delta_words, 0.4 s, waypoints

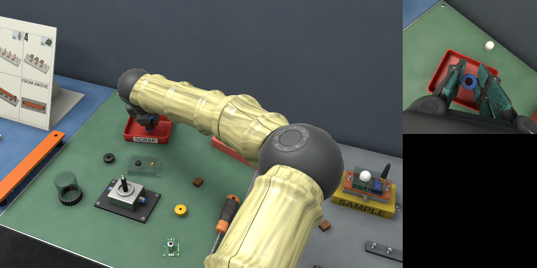R -159 733 862, -2 84 55, 100 1 2, 25. Camera 1613, -1 68 73, 100 1 0

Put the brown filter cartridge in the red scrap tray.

R down 10 tipaway 0 close 25
